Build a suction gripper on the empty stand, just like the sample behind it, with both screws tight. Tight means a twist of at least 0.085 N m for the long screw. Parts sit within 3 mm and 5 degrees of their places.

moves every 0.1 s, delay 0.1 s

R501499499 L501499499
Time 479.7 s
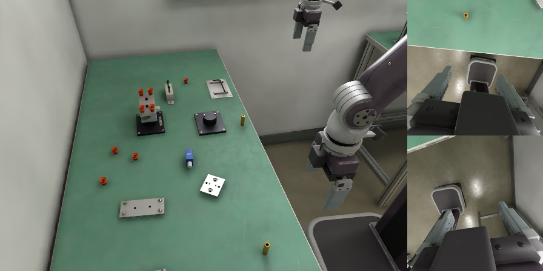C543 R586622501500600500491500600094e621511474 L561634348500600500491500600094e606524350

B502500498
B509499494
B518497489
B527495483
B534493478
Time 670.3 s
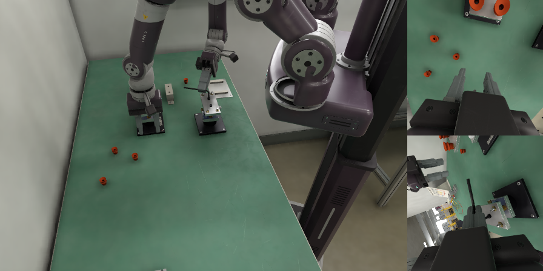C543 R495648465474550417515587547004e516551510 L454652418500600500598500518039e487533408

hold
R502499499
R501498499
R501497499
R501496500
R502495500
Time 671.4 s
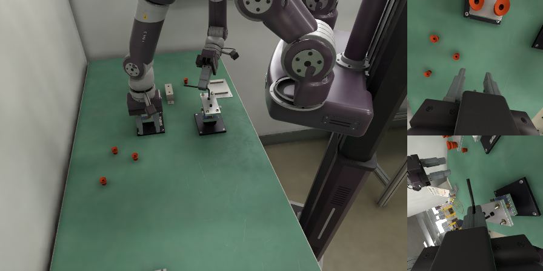C543 R495646465474550417515587548004e517548510 L454652418500600500598500518039e487533408

R501499499
hold
hold
R501499498500502500500
R501499497500505500500
R502499495500507500500
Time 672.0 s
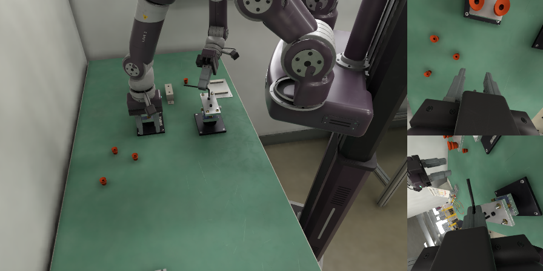C543 R495645464472550418516587547004e517548510 L454652418500600500598500518039e487533408

R502499493500508501500
R503499492500510500500
R504498492500511500500
R504498492500512500500
R504499492500512500500
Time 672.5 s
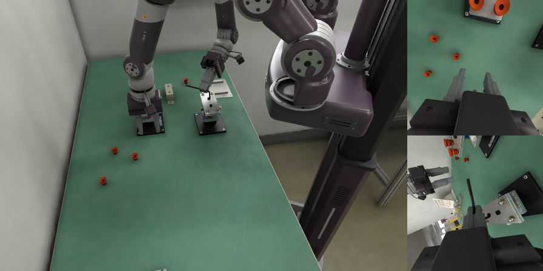C543 R496645460458550424524587544004e517547507 L454652418500600500598500518039e487534408

R504499493500510500500
R503500494500509501500
R502501495500507501500
R502502496500505500500
R502502497
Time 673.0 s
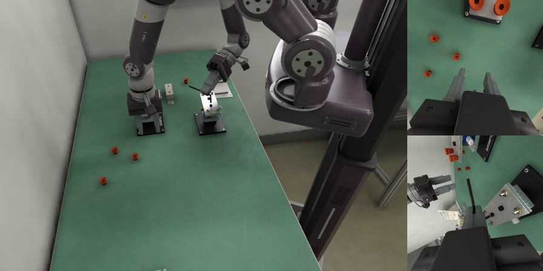C543 R497646457446550432531587539004e516549502 L454652418500600500598500518039e487534408

R501502498500501500500
R501501499
hold
hold
R501500500
hold
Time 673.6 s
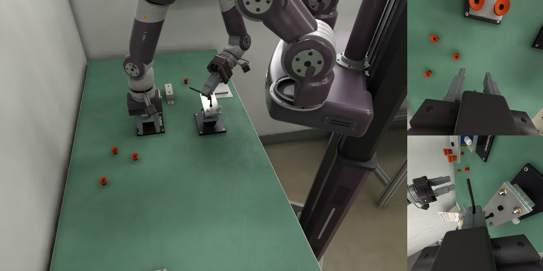C543 R497646456445550433532587539004e515550500 L454652418500600500598500518039e487534408

R501501500
hold
R501501499
R501501499
R501501500
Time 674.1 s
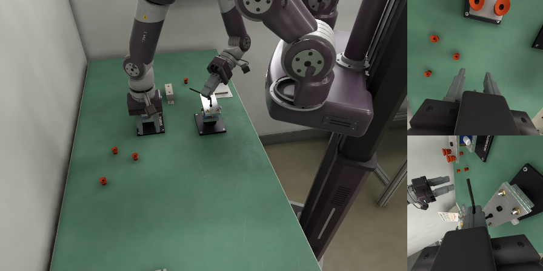C543 R497647456445550433532587539004e515551500 L454652418500600500598500518039e487534408

R501502500
hold
R501501499
hold
R501501500
hold
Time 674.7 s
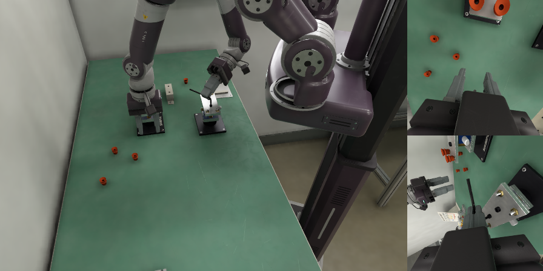C543 R497648456445550433532587539004e515552500 L454652418500600500598500518039e487534408

hold
R501501500501503500500
R502501500501505500500
R502501500500507500500
R502500501500508500500
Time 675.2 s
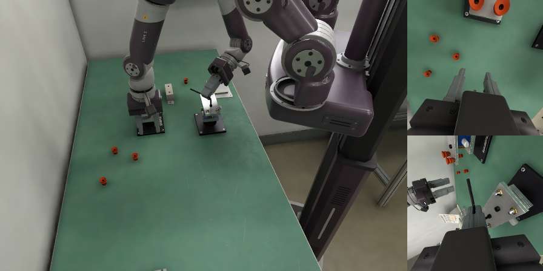C543 R497648457442550435533587537004e515553500 L454652418500600500598500518039e487534408

R503500501501509500500
R503501501501509500500
R502501501500509499500
R502501501500509499500
R502501501500509499500e494506486 Le501501500
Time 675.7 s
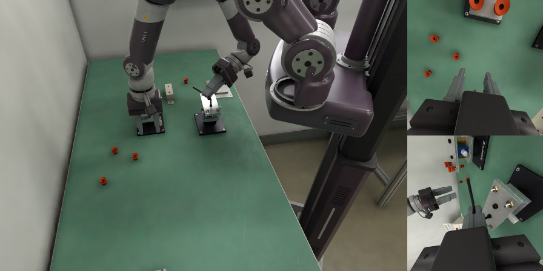C543 R498648458433549445538587532004e514555496 L454652418500600500598500518039e487534408

R502501501500509499500
R502501501500508499500
R502501501500507499500
R502501500500505499500
R502501500499504499500
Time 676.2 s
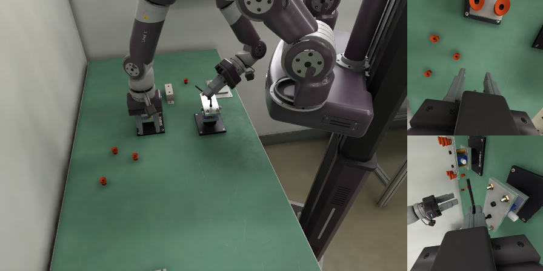C543 R498648458426550454542587527004e512558489 L454652418500600500598500518039e487534408

R502501500499503499500
hold
R501501500500502499500
hold
hold
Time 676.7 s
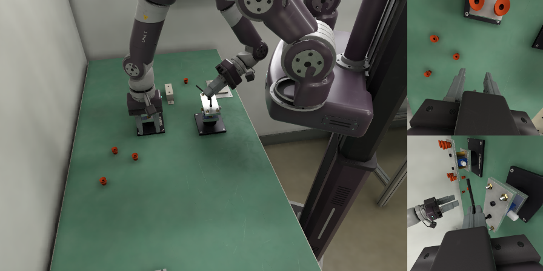C543 R498648458425549457542587525004e512558488 L454652418500600500598500518039e487534408

R501501499500499499500
R501501499500496499500
R500501499500495499500
R500500499500495500500
hold
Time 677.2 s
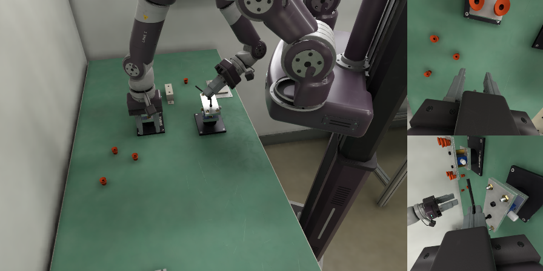C543 R498648458427550453542587527004e512557490 L454652418500600500598500518039e487534408

R501500499500498500500
hold
R501499499
R501498499
R501497499
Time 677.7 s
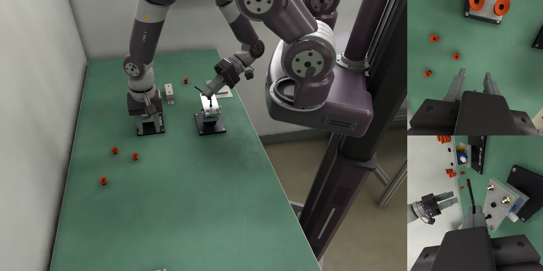C543 R498648458429550451541587528004e513557492 L454652418500600500598500518039e487534408

R501496500500500500500
R501495500
R501495500
R500496500
R500496500
